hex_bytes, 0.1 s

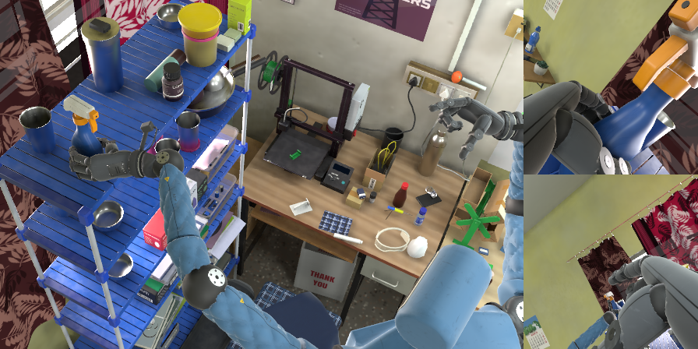R 456 935 897, -79 13 -60, -59 -42 69, 71, tips 17 -13 122, 29 104 124, 6 44 76, -13 40 69. L -343 1125 970, -62 31 72, 76 0 65, 45, tips 16 -13 124, 26 -75 125, 6 -75 124, -15 -74 121. Camera 1198, 5 78 63, 100 -6 0

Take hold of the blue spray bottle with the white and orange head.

7FF8058078008008006C780082680080080080080080080080080080084882F7CA7B680080BAF6800800800800800800800800800800800800
